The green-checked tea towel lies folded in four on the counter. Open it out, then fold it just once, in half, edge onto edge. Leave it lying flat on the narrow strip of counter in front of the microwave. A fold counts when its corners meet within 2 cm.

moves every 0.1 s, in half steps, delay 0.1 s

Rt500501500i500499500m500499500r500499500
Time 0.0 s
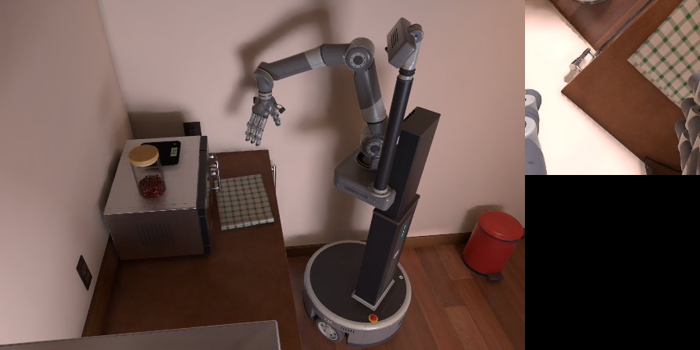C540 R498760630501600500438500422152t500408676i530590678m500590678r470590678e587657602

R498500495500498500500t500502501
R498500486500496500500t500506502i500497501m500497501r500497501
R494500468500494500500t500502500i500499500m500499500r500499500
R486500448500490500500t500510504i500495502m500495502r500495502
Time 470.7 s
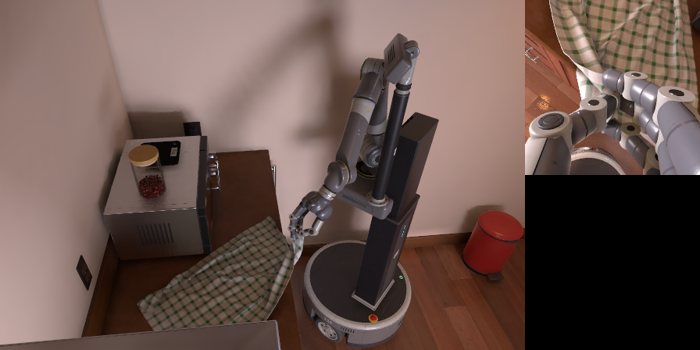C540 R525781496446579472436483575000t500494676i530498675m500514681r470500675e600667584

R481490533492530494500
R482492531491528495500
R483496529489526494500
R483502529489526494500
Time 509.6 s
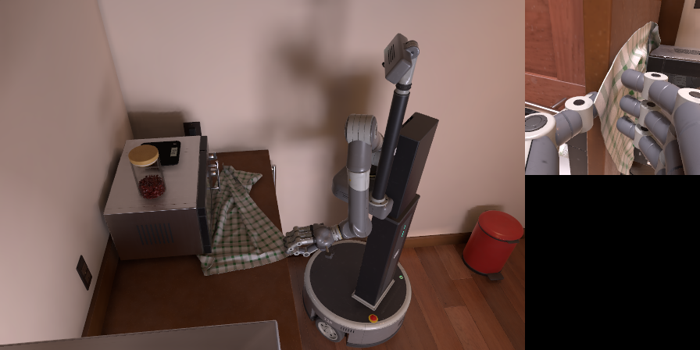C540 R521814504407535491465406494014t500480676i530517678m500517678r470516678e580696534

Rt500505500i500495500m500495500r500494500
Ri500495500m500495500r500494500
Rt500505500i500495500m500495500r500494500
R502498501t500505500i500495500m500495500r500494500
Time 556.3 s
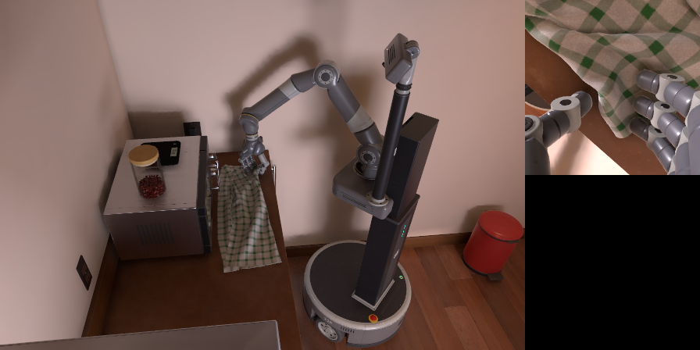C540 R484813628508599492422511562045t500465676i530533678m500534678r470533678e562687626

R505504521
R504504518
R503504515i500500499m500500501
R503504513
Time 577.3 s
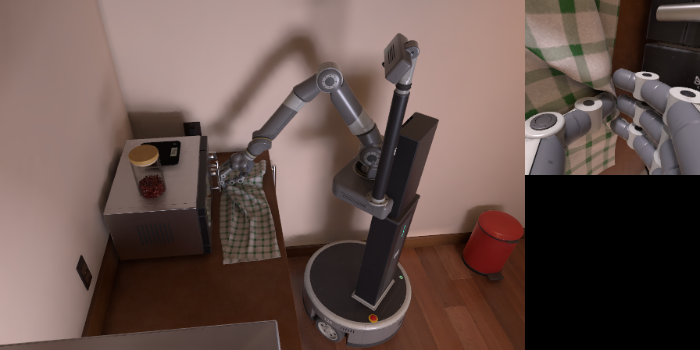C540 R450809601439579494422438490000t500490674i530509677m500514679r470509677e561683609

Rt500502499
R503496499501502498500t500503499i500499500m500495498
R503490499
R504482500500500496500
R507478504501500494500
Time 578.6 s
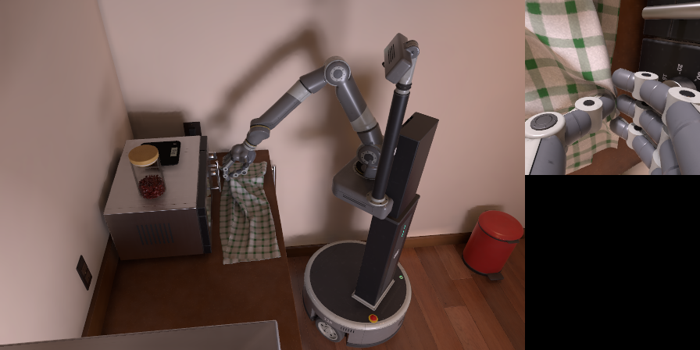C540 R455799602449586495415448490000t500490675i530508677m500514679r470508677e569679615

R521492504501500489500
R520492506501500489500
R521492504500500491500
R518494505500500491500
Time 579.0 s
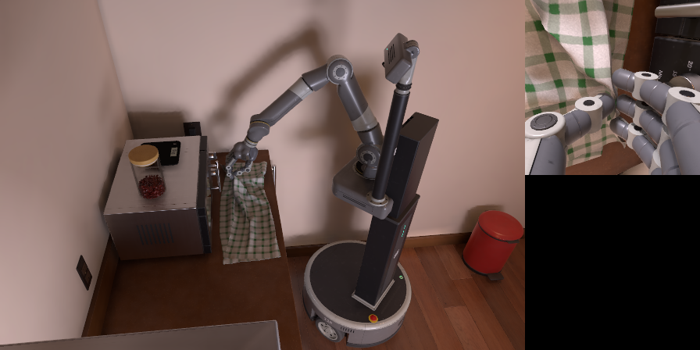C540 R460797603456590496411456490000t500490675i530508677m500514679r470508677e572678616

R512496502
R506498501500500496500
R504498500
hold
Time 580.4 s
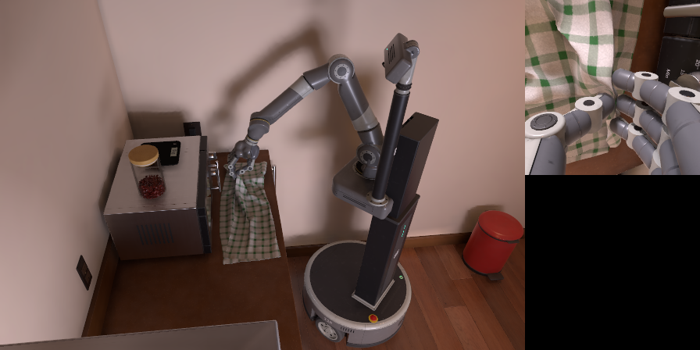C540 R462797603460591496409460490000t500490675i530508677m500514679r470508677e573678617

R487518495499498506500
R488520498499500506500
R488520498
R490518497498500504500
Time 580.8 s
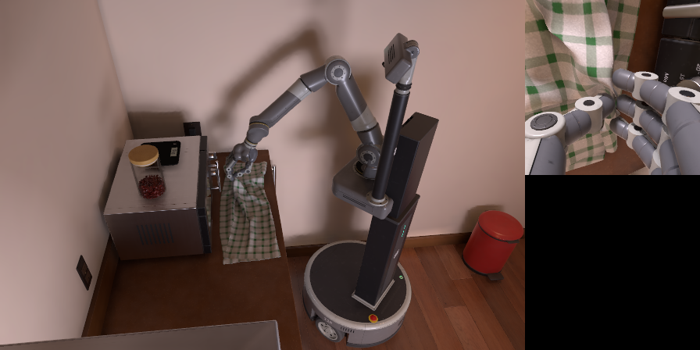C540 R459801603456590495411456489000t500490675i530508677m500514679r470508677e570679617

R493518496
R496520498501500503500
R497520501
R498518499
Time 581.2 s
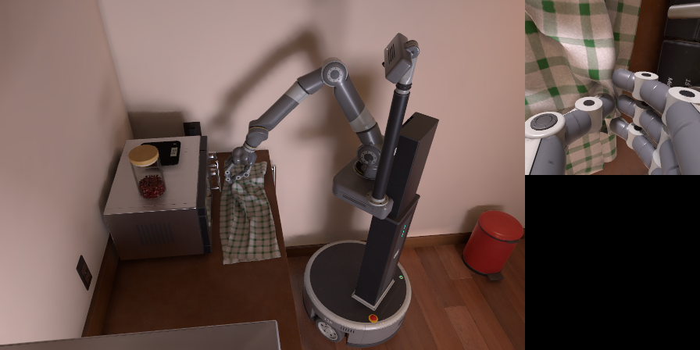C540 R457805602455589495412455489000t500490675i530508677m500514679r470508677e566681617

R499514502499500502500
R498512499
R498508499
hold
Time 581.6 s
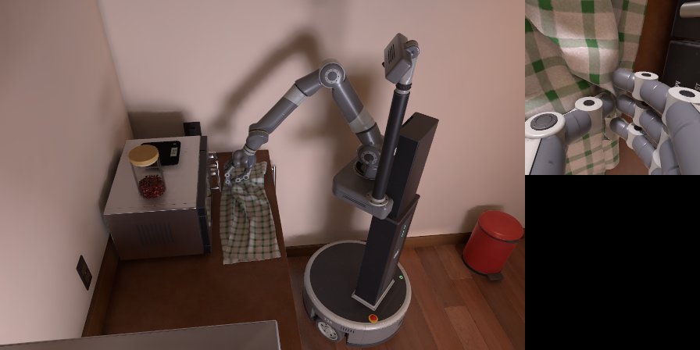C540 R457808602454589495412454489000t500490675i530508677m500514679r470508677e564683617

hold
R502500501
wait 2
R498498499501500503500
R496494498500500504500
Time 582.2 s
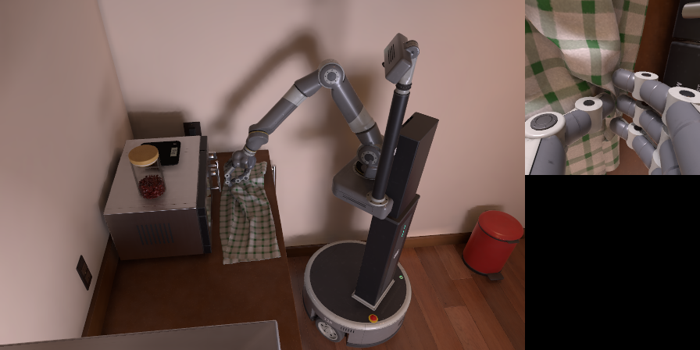C540 R457809602454589495412454489000t500490675i530508677m500514679r470508677e564683617

R495488497499500506500
R494484499499502511500
R491484500499502511500
R488484498499500511500
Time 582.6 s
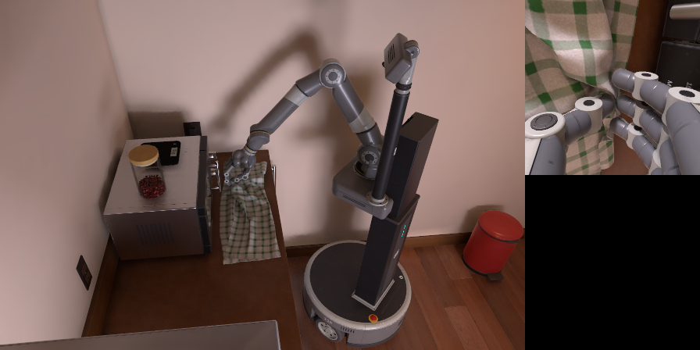C540 R455807602449586495415449490000t500490675i530508677m500514679r470508677e565681615

R488490501499500511500
R489492499499500511500
R492498498500500509500
R491506500501500507500
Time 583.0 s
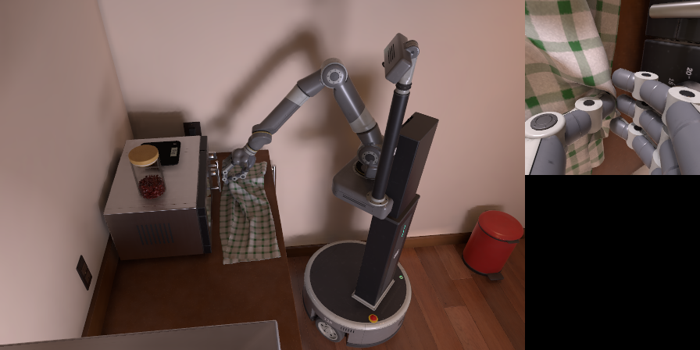C540 R453804602443582494419442491000t500490675i530508677m500514679r470508677e566680613

R492514503500500504500
R493520501500500504500
R496520500
R498518499
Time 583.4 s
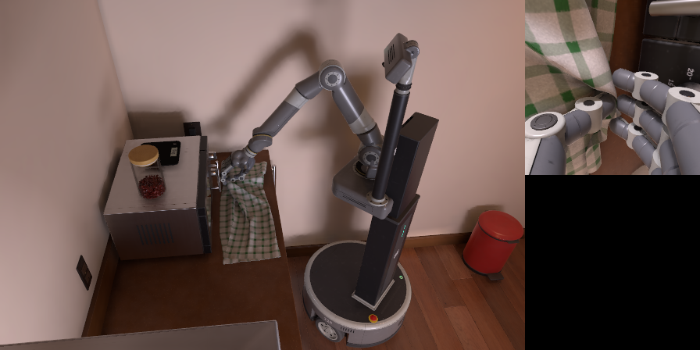C540 R451806602440580494421439491000t500490675i530508677m500514679r470508677e564682610

R499510502
hold
hold
R501498498
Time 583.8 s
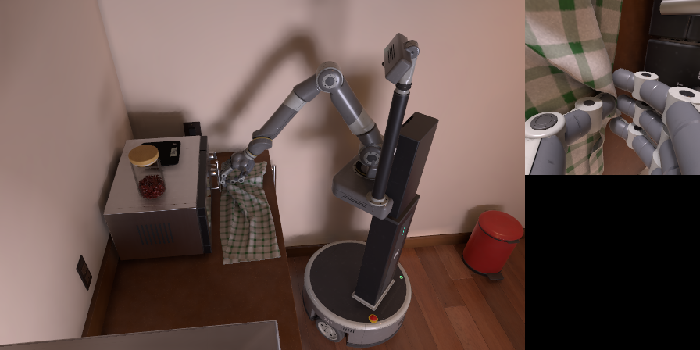C540 R451809602439579494422439491000t500490675i530508677m500514679r470508677e562683609

R501498498t500501500i500501500m500495498r500501500
R504496500t500495501i500506501m500500499r500506501
R506492501t500494501
R508490502498498499500t500486501i500512501m500508499r500512501
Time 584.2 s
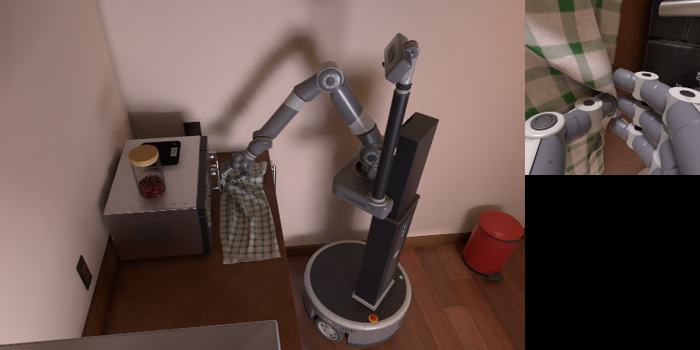C540 R451808602439579494422439491001t500490675i530509677m500514679r470509678e562682609

R508490502t500494501i500504500m500503500r500503500
R510482503499500497500t500489500i500509500m500509500r500509500
R513474500499502493500t500497500i500503500m500503500r500503500
R520464506500502487500t500492500i500508500m500508500r500508500
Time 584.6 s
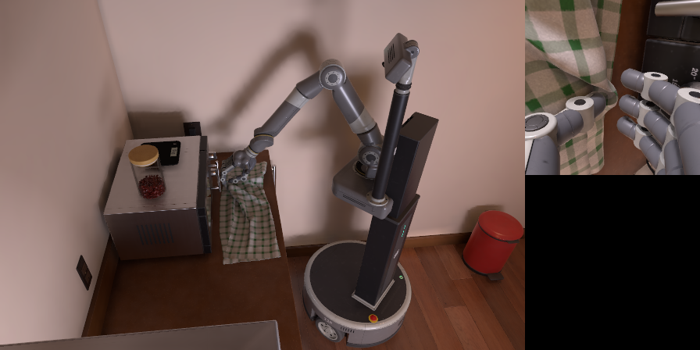C540 R453806602440580493421439491015t500480676i530518678m500518678r470518678e565681612

R524458510499502484500t500497500i500503500m500503500r500503500
R527462509498504481500t500493500i500507500m500507500r500507500
R524470506498504481500
R514484503499502488500
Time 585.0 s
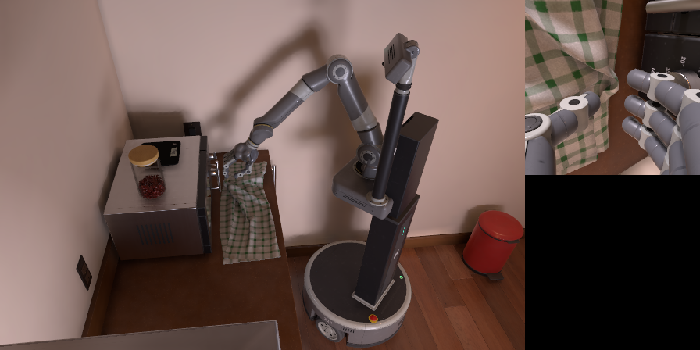C540 R458798604449586494415449493027t500474676i530524678m500524678r470524678e573678617

hold
hold
hold
R517496511500502491500t500498500i500502500m500502500r500502500
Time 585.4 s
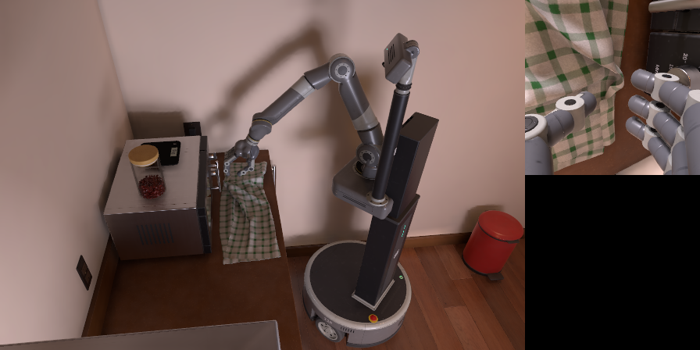C540 R460796604453588495412453494035t500470676i530528678m500528678r470528678e574678618

R534492522500504482500t500496500i500504500m500504500r500504500
R544488532499508479500
R550490537499510477500t500497500e519496512
R554494539499512477500t500497500i500503500m500503500r500503500
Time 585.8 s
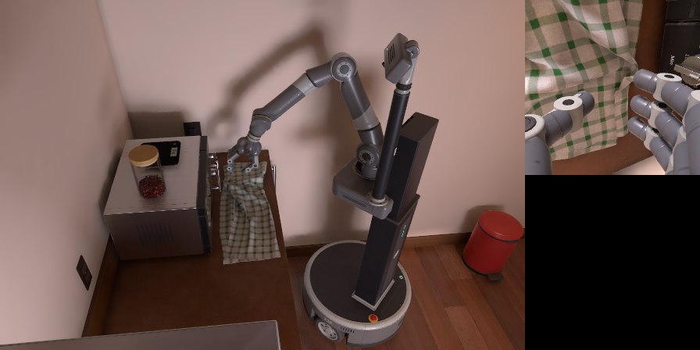C540 R466795608462592496408462497041t500467676i530531678m500531678r470531678e577677619

R554498544499512477500t500496500i500503500m500503500r500503500
R552498543501512476500t500496500i500504500m500504500r500504500
R548498543500512478500
R542498537501510480500t500496500i500504500m500504500r500504500
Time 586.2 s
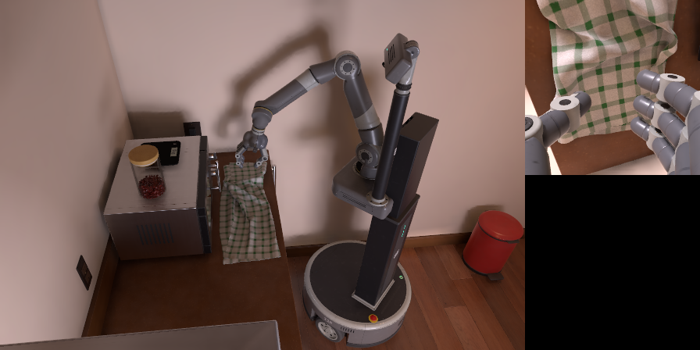C540 R478794618478598498403478506048t500463676i530535678m500535678r470534679e580676620

R534500534502508483500
R530504529501508485500m500502500
R527508525498506486500
R523514521500506487500
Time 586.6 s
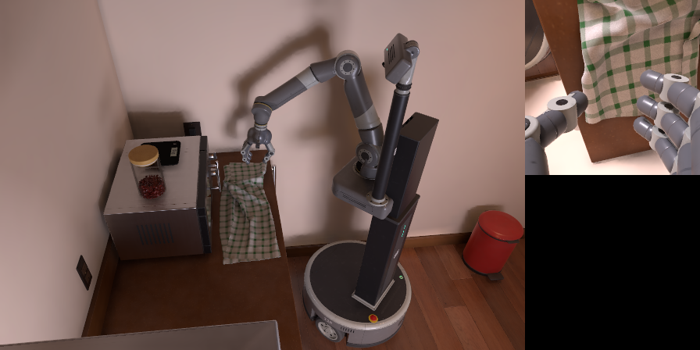C540 R487795625490600499401491513054t500460676i530538678m500538678r470538679e581676621

R518518518499506488500
R512518511500504491500
R509512509498502495500
R505506503499500497500
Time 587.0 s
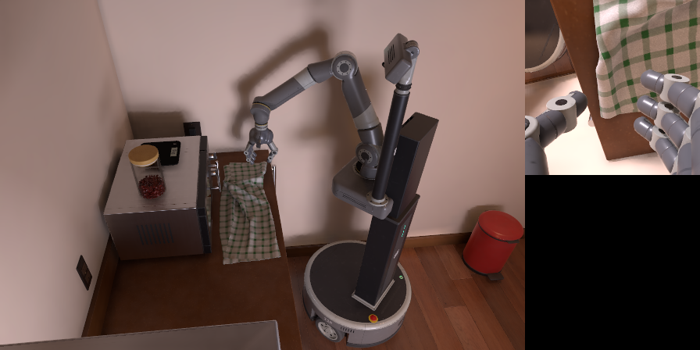C540 R491798629499600499401499516055t500460676i530538678m500538678r470538679e578677624

R502502501
hold
hold
R500504496t500501500i500498500m500498500r500498500
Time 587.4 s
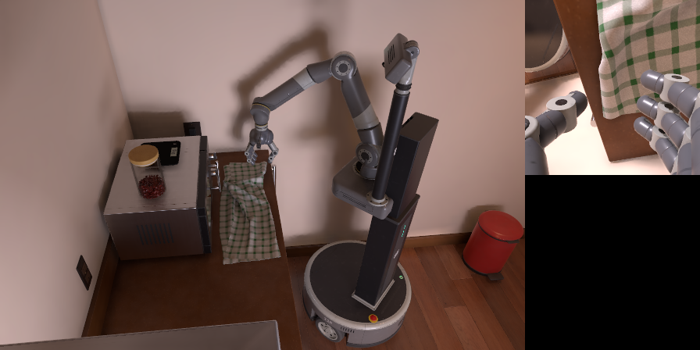C540 R492799629500600498401500517055t500460676i530538678m500538678r470538679e578678624

R499512488i500499500m500499500r500499500
R498520481t500504499i500498499m500498499r500497499
R500526478t500504500i500496500m500496500r500496500
R502526479i500498500m500498500r500498500
